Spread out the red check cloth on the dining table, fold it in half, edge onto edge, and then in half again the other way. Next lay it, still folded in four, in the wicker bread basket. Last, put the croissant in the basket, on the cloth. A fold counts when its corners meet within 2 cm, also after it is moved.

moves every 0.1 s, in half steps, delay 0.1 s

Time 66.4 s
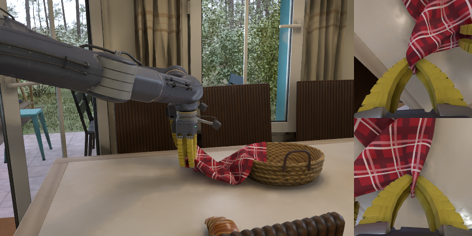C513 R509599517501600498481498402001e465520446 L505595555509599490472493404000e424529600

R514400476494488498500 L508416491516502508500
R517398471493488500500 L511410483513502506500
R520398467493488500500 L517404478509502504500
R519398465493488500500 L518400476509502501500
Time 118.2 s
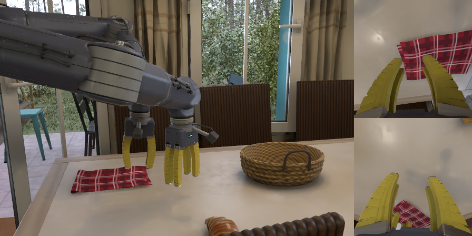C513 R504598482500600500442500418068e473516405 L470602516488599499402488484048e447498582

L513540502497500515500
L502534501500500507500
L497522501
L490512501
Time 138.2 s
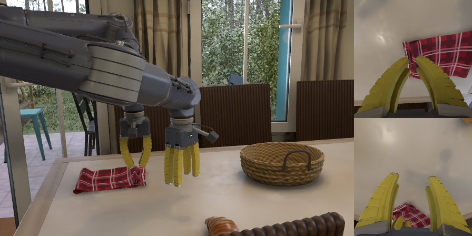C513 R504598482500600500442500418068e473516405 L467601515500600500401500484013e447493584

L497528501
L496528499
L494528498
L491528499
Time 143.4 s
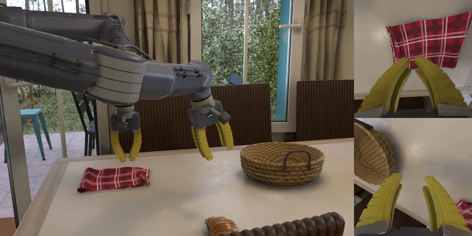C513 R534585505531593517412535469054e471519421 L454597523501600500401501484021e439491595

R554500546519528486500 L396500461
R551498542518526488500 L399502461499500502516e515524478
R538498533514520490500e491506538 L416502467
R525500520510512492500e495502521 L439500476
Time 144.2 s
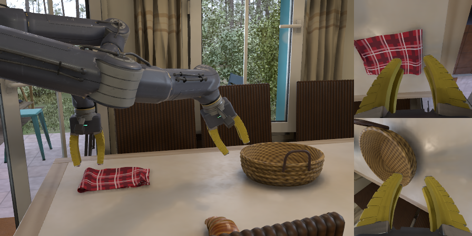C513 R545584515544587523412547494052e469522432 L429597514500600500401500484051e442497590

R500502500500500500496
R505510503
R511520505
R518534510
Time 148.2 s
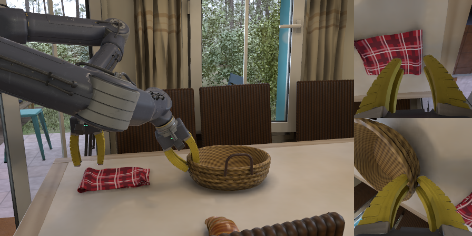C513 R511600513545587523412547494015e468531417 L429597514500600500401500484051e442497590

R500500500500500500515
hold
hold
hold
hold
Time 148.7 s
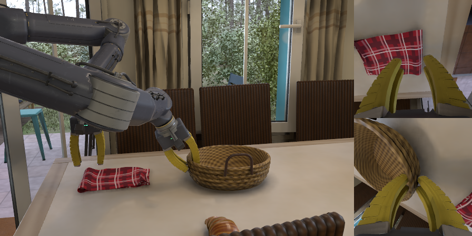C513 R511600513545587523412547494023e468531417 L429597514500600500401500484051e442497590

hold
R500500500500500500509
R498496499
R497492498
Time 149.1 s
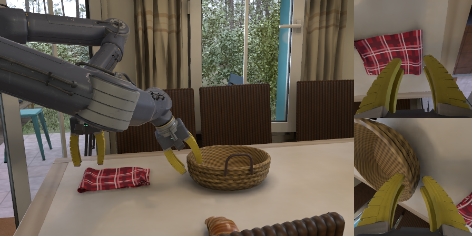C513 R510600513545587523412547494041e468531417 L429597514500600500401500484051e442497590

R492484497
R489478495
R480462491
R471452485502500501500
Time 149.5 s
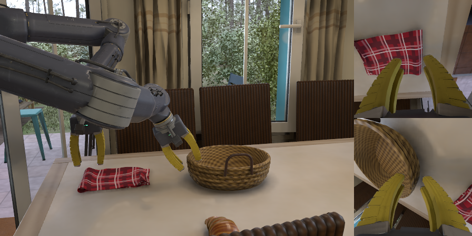C513 R508595512545587523412547494042e469528415 L429597514500600500401500484051e442497590

R466454487507498504500
R463468490513496509500
R460488492520492516500
R457502495527490521503e484538438
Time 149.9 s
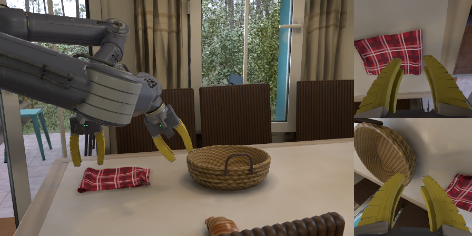C513 R500587510539587531410543495041e469528406 L429597514500600500401500484051e442497590

R459510496530490520500
R458510498530490520500
R456512497532490521500
R458514498532490521500
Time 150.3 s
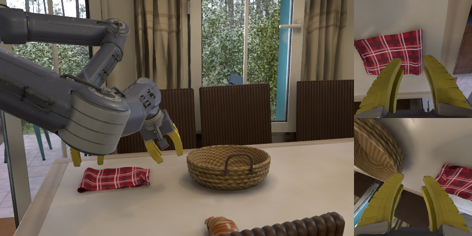C513 R493589510526583549405532496046e465535397 L429597514500600500401500484051e442497590

R460522502530490523500
R463526504528490523500
R466530504528488523500
R467532502528488523504e467542478
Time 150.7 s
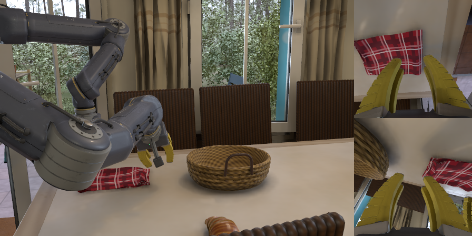C513 R484594510507573568401515494046e456549387 L429597514500600500401500484051e442497590

R468530505528490523500e468540483
R471528504524492521500
R479522503518492517500
R484514502512494511500
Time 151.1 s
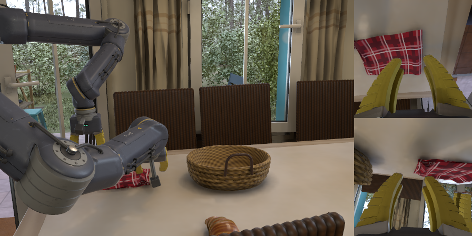C513 R478599511494561579401503490051e451555384 L429597514500600500401500484051e442497590

R492506502507498507500
hold
R502500501500500500500
R500500500
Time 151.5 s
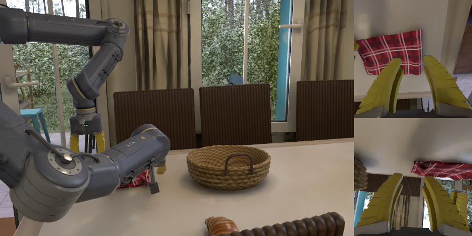C513 R477601511490557581401500488051e448558384 L429597514500600500401500484051e442497590

R500500500498500499500
R497500501489500498500
R494500501476498496497
R492500502460498495500
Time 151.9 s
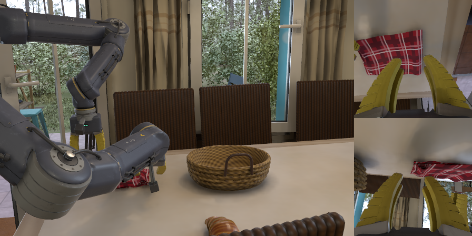C513 R477601511491561578401500488051e449557385 L429597514500600500401500484051e442497590

R487502501450498493500
R487500501443498491497
R488500499441498491496
R488500499439498490500
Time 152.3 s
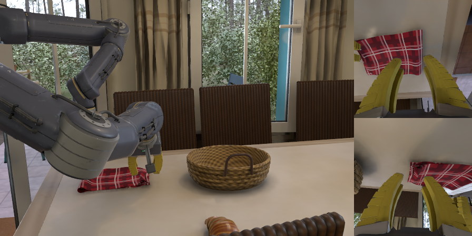C513 R474601511493585553401501486046e460544394 L429597514500600500401500484051e442497590

R487502501441498491500e545406615
R486510500442498493500e530418619
R488520499448498494500
R488530499462498496500
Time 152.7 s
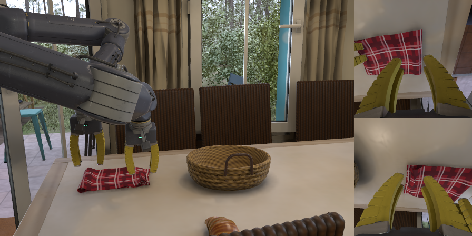C513 R471603511498599512401500485046e470525420 L429597514500600500401500484051e442497590

R493536500476500496500
R496534499487500498500
R498524499494500498489
R500512500
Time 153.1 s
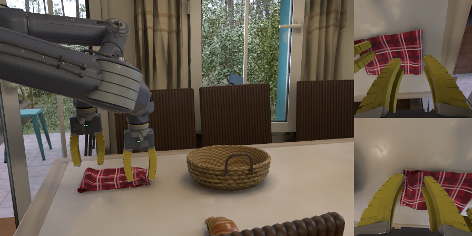C513 R471610511500600500401500485046e468525429 L429597514500600500401500484051e442497590

R497506501500500500480
R494504501
R491502499502498501474
R489502498
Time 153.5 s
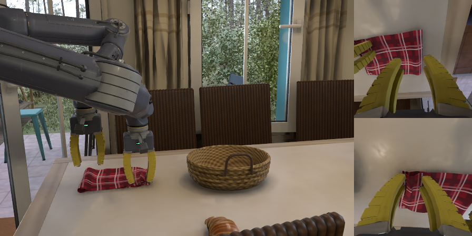C513 R470611511500600500401500485031e468526429 L429597514500600500401500484051e442497590

R489502498500500500500
R491504499
R491502499
hold
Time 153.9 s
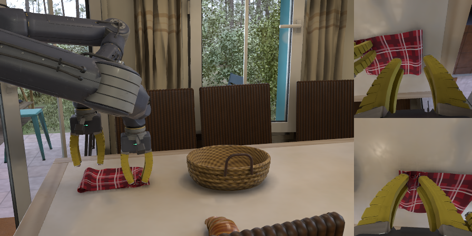C513 R468611511500600500401500484021e468526428 L429597514500600500401500484051e442497590

hold
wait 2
R502496501500500500503
R503490499
R503486499
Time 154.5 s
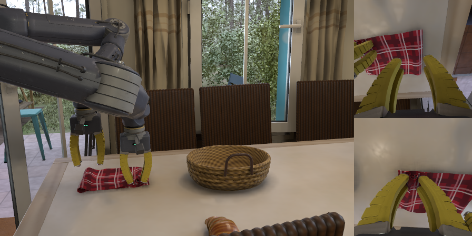C513 R467610511500600500401500484025e468526428 L429597514500600500401500484051e442497590

R502486501
hold
hold
hold
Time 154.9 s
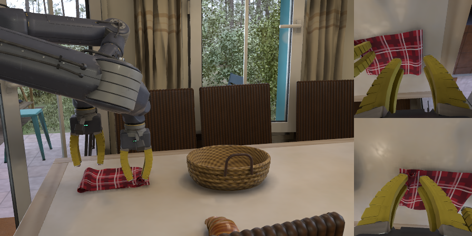C513 R468608511500600500401500484026e469525428 L429597514500600500401500484051e442497590

R500500500500500500492
hold
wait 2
R498500499500500500491
hold
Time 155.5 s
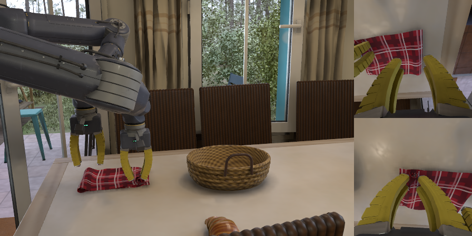C513 R468608511500600500401500484017e469525428 L429597514500600500401500484051e442497590

R498500499500500500494
R500502500
hold
hold
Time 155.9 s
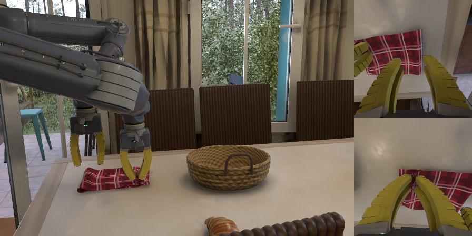C513 R467608511500600500401500484006e469525428 L429597514500600500401500484051e442497590

hold
hold
hold
R498502499
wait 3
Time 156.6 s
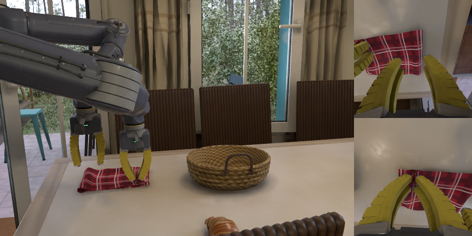C513 R467609511500600500401500484006e468525428 L429597514500600500401500484051e442497590

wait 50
R500500500500500500497
hold
hold
hold
hold
hold
hold
hold
hold
hold
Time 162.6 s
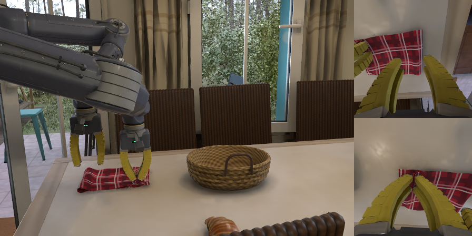C513 R467609511500600500401500484002e468525428 L429597514500600500401500484051e442497590

hold
hold
hold
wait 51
R500494500
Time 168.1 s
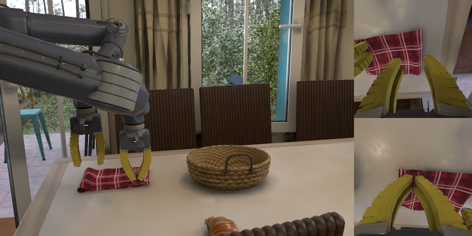C513 R467609511500600500401500484002e468525428 L429597514500600500401500484051e442497590

R500488500
R498478499
R497474501
R497476501
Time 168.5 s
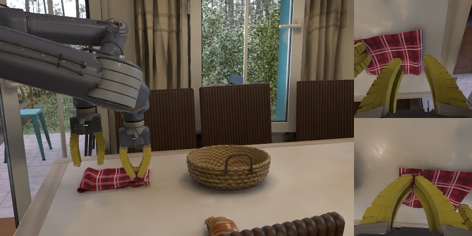C513 R467606511500600500401500484002e469524428 L429597514500600500401500484051e442497590

R499482502
R500490500
hold
hold
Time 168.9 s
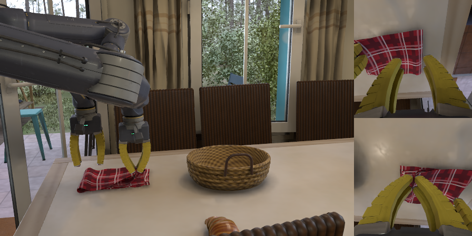C513 R467603511500600500401500484002e470521427 L429597514500600500401500484051e442497590

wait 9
R500506500
R500514500
R498524499
R500528500
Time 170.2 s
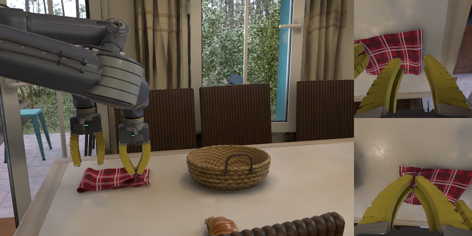C513 R467605511500600500401500484002e469523428 L429597514500600500401500484051e442497590

R500526500
R500518500500500500511
R500510500
hold
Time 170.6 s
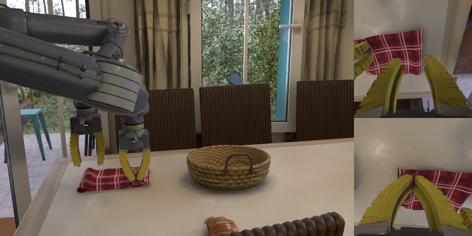C513 R467609511500600500401500484002e468525428 L429597514500600500401500484051e442497590

R500502500
hold
hold
R503500499500500500508
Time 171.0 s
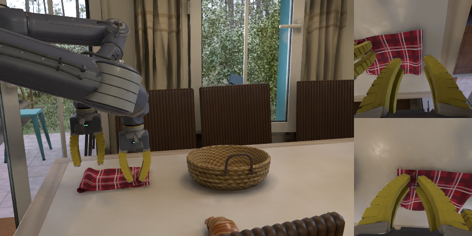C513 R467610511500600500401500484014e468526428 L429597514500600500401500484051e442497590

R503498499
R504496501
R506494502
R507494500
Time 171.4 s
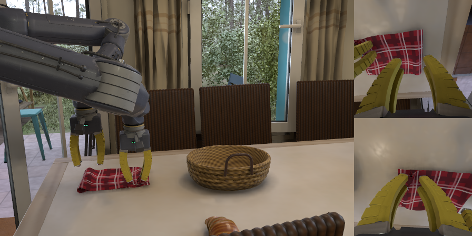C513 R468609511500600500401500484024e468525428 L429597514500600500401500484051e442497590

R504496501
R502500501
hold
R500500500
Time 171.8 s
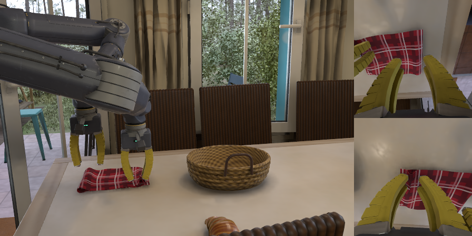C513 R468609511500600500401500484024e468525428 L429597514500600500401500484051e442497590

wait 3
R503502499500500500493 L500498514
R504504501500500500486 L499496533
R504504501 L499494559
R503504502500500500483 L500492579
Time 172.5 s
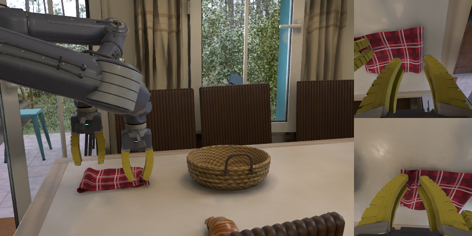C513 R469609511500600500401500484023e468525428 L430596517500600500401500484051e440496593

L500490594e417484591
R502504501 L500490601e397498599
L498490603e382510597
L501490602e384502583
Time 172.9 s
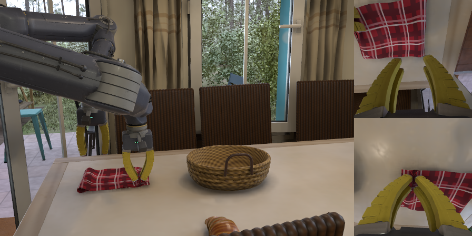C513 R469610511500600500401500484005e468525428 L430594535500600499401500484051e424493611

L501490599e387502571
R500502500 L499490591e400496556
L498494571
L500496546
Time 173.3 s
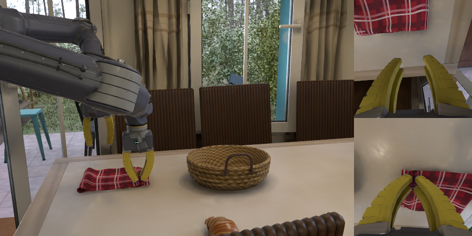C513 R469610511500600500401500484005e468526428 L430592557500600499401500484051e397493628

L501498520
hold
L502500501
hold
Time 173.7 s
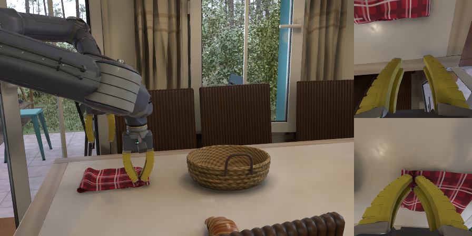C513 R469610511500600500401500484005e468526429 L430592561500600499401500484051e394492629

R500500500500500500505
hold
hold
hold
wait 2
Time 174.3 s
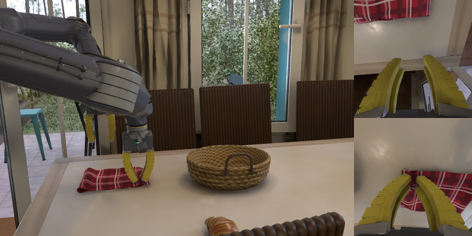C513 R469610511500600500401500484012e468526429 L430592561500600500401500484051e395492629

R500500500500500500488
hold
hold
hold
hold
